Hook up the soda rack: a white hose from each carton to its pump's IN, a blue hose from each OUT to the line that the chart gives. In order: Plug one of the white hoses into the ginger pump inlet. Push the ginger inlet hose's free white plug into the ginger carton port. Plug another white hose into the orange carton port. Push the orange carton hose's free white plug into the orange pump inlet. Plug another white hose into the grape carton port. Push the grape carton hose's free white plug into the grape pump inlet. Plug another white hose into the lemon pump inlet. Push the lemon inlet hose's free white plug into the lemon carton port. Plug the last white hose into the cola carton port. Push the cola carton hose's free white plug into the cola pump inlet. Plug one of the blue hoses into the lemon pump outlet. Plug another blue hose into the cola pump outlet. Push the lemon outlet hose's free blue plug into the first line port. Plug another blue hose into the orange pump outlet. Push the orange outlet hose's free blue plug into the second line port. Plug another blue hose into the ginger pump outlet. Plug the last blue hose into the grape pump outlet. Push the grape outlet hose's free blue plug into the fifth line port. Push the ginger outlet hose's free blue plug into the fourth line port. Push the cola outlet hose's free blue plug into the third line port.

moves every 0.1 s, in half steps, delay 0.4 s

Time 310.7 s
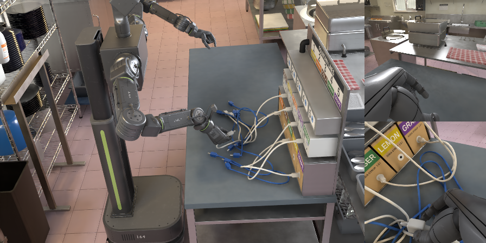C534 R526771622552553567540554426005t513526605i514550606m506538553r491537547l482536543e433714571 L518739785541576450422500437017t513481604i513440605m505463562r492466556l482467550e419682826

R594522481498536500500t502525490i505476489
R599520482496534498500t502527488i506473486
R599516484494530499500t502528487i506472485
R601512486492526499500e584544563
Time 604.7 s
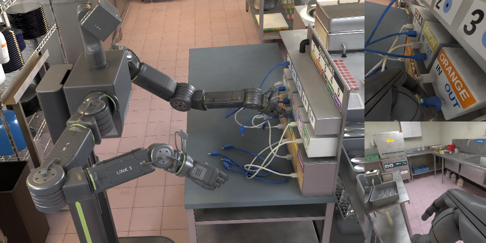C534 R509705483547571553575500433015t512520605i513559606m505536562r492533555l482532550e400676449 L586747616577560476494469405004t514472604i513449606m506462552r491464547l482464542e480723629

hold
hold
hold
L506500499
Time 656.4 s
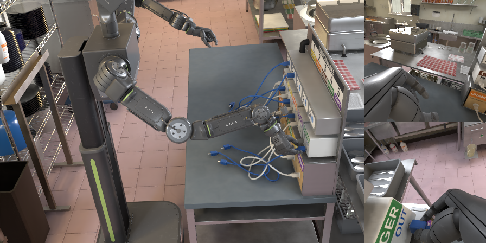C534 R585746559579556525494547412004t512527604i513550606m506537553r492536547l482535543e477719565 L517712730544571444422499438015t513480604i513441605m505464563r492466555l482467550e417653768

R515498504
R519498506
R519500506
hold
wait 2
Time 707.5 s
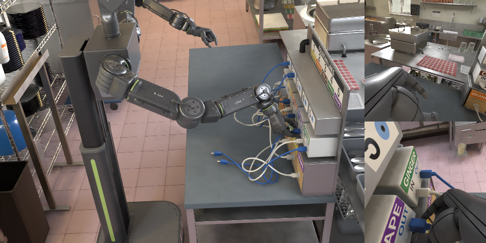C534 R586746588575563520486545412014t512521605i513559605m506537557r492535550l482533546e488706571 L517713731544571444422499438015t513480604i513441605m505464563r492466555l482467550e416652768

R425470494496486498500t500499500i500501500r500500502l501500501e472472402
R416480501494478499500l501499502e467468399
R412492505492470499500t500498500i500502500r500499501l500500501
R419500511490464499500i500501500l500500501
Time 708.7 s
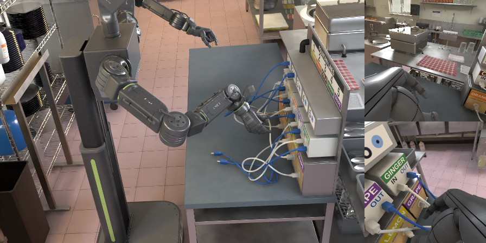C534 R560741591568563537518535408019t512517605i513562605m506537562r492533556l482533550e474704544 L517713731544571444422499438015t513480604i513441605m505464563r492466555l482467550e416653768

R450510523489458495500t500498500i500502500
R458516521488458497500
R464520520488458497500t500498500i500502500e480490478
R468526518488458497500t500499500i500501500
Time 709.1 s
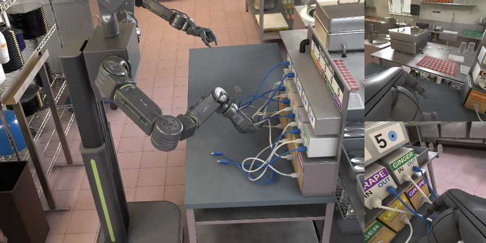C534 R549741595560565547539528412022t513515605i513563605m506537562r492533556l482533550e468702536 L517713730544571444422499438015t513480604i513441605m505464563r492466555l482467550e417653768

R470528517487458495500t500498500i500501500
R468530518487458495500t500499500i500501500
R468528520487458495500t500498500i500502500
R468526521489458495500
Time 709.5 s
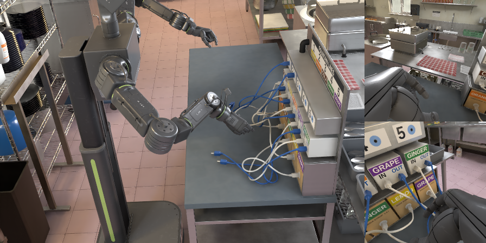C534 R542744599549567555559521422025t513513605i513565605m506537562r492533556l482533550e464702532 L517713730544571444422499438015t513480604i513441605m505464563r492466555l482467550e417653768

R470524521489458495500t500498500i500502500
R470524523488458497500
R470524523488458497500t500498500i500502500e500490496
R472524523488460497500i500501500
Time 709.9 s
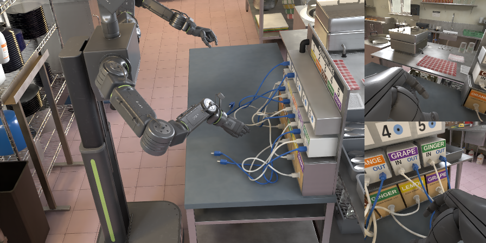C534 R537749602537570560575515436027t512512605i513567605m506537562r492533556l482533550e461701530 L517713730544571444422499438015t513480604i513441605m505464563r492466555l482467550e417653768

R474524521487460495500t500498500i500502500
R474524521487458495500i500501500
R474526521487458495500t500498500i500502500
R474524523487458495500
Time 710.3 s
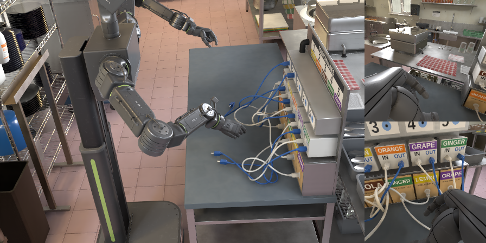C534 R532753606525574563588509454030t512510605i513569605m506537562r492533556l482533550e460701529 L517713730544571444422499438015t513480604i513441605m505464563r492466555l482467550e417653768

R472526523489460495500
R470528523490460497500i500501500
R468532523487458495500t500499500e519488510
R468540523487458495500
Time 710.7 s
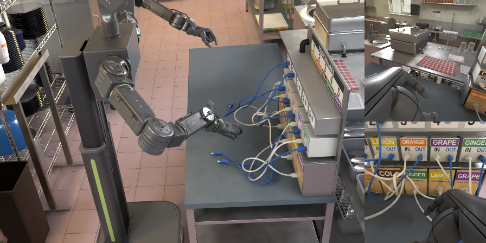C534 R528757609512578561597504475033t512508605i512570605m506537562r492533556l482533550e460700529 L517713730544571444422499438015t513480604i513441605m505464563r492466555l482467550e417653768

R470552523487458495500
R472564525488460497500
R475572529488460497500
R477572527488462497500
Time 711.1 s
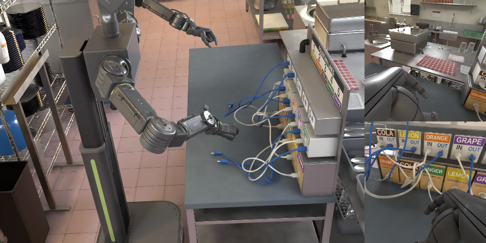C534 R523762613501582558600501497034t512507605i512571605m506537562r492533556l482533550e462699529 L517713730544571444422499438015t513480604i513441605m505464563r492466555l482467550e417653768

R478568520490466497500
R482556516492474497500
R487542511494480497500
R493524507
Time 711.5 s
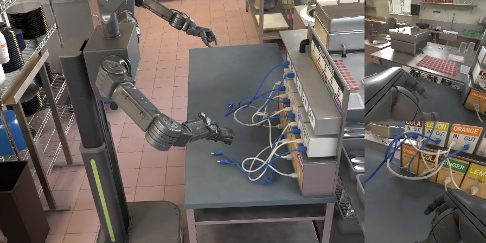C534 R519773617490585551598500519035t512507605i512572605m506537562r492533556l482533550e466699533 L517713730544571445422499438015t513480604i513441605m505464563r492466555l482467550e417653768

hold
hold
hold
R496502498
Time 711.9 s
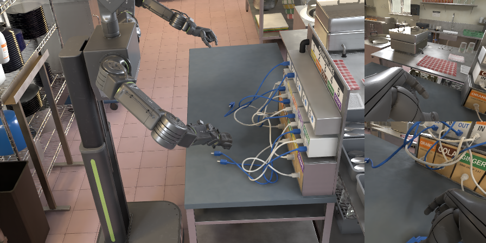C534 R516781620484588545594499534035t512507605i512572605m506537562r492533556l482533550e470702538 L517713731544571445422499438015t513480604i513441605m505464563r492466555l482467550e417653768

R494512497
R491524495
R494536497
R498542498
R500540498
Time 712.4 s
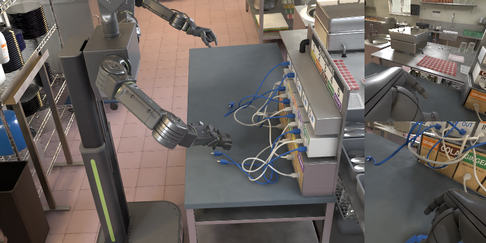C534 R516782620484588544594499535035t512507605i512572605m506537562r492533556l482533550e471702539 L517713731544571444422499438015t513480604i513441605m505464563r492466555l482467550e417653768

R500532498500500500500
R498522500
R496514502
R495508507
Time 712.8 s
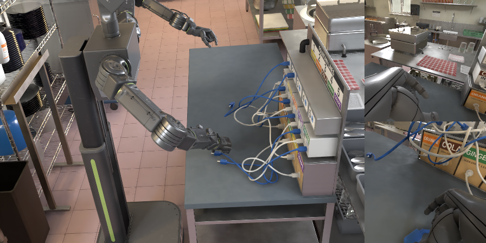C534 R516787620484588545594499535035t512507605i512572605m506537562r492533556l482533550e470706540 L517713731544571444422499438015t513480604i513441605m505464563r492466555l482467550e417653768

R493506511
R492502515
R494500517
R496500519
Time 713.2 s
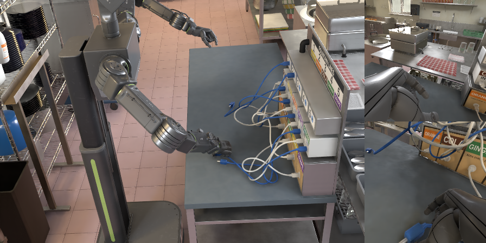C534 R516792620484588545594500535035t512507605i512572605m506537562r492533556l482533550e469709542 L517713731544571444422499438015t513480604i513441605m505464563r492466555l482467550e417653768

R498498518
R500498516
R502498516t501500500
R504500516
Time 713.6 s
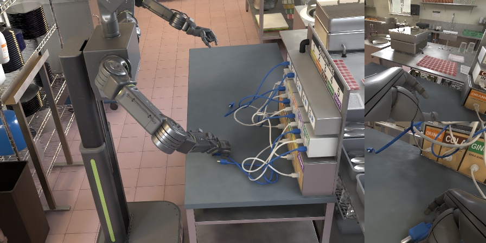C534 R515792622484588544594500535035t512507605i512572605m506537562r492533556l482533550e469710543 L517713731544571444422499438015t513480604i513441605m505464563r492466555l482467550e417653768

R506500515
R508500515
R510500515t499500500
R511500513
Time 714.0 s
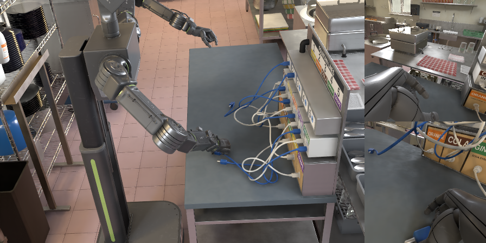C534 R515792625484588544594500535035t512507605i512572605m506537562r492533556l482533550e470711544 L517713731544571444422499438015t513480604i513441605m505464563r492466555l482467550e417653768

R511498511e520492516
R509498507
Rt499502500
hold
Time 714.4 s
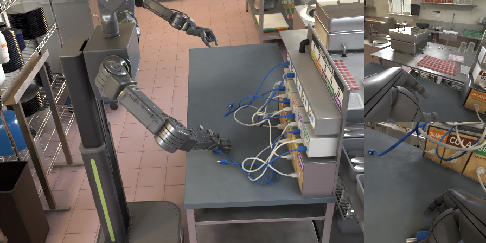C534 R516792628484588545594500535035t513506605i512572605m506537562r492533556l482533550e472712546 L517713731544571444422499438015t513480604i513441605m505464563r492466555l482467550e417653768

hold
Rt500501500
hold
hold
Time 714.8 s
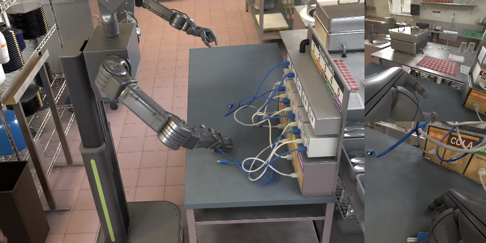C534 R518792629484588545594500535036t513506605i512572605m506537562r492533556l482533550e474711548 L517713731544571444422499438015t513480604i513441605m505464563r492466555l482467550e417653768

hold
R496498496504494504500t500502500i500499500
R492496497509486505500t500504500i500494500
R491496493511482507500t501513499i501485499m500500498r500500498l500500498
R491496489513480507500t501517498i502482498m500500497r500500497l501500498
R494496485513480509500t500499500i500502500m500500501r500501500l500500501
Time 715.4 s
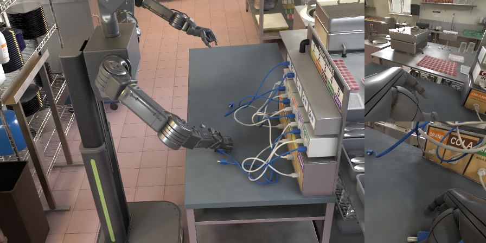C534 R518792629484588545594500535035t513507605i512572605m506537562r492533556l482533550e474710548 L517713731544571444422499438015t513480604i513441605m505464563r492466555l482467550e417653768

R498496484513480509500t499496501i499507501r500500501
R501498486513480509500t499494501l500500501
R503498488513478509500t500501500i499500500r500500501
R503498488513478509500t500506499i500493499m500500499r499500500
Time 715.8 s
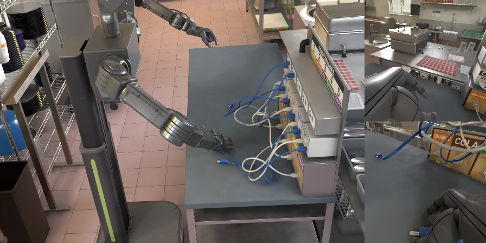C534 R517792629477585547591500543017t513518604i513558604m506537561r492533554l482533549e477707549 L517713731544571444422499438015t513480604i513441605m505464563r492466555l482467550e417653768

R503498488513478509500t500504500i500498500m499500500
R502500486513480509500t500505500i501497500
R502500486513480507500t501512498i502490498m500500498r500501498l500500498e509510527
R502502486513480507500t500501500i500499500m501500500r501500500l501500500e503520524
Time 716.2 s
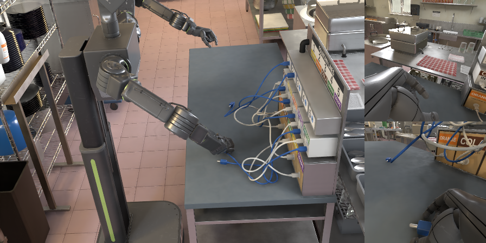C534 R517792627468580550585501552024t513514605i512564605m506537563r492534555l482533550e481703552 L517713731544571444422499438015t513480604i513441605m505464563r492466555l482467550e417653768

R503502488511480507500t500508498i500492498m500500499r501500500l500500499
R501502490509486507500t500495501i499504501m500500501r500500501l500500501
Rr500500501e499514510
hold
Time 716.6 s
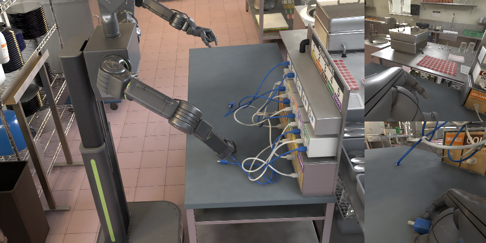C534 R517792625459575552579501562013t513522604i514558605m505537562r491534555l482533549e484702557 L517713731544571444422499438015t513480604i513441605m505464563r492466555l482467550e416653768

Rt500497500
hold
hold
Rt500503500i500498500
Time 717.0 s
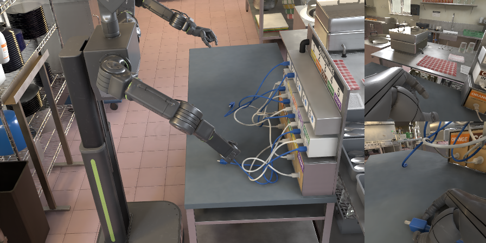C534 R518792623451570552573500569012t513522604i513558605m505537562r492534555l482533550e484705560 L517713731544571444422499438015t513480604i513441605m505464563r492466555l482467550e417653768

Rt500505500i500496500
hold
Rt500504500i500496500
Rt500503500i500496500
Rt499503500i500496500
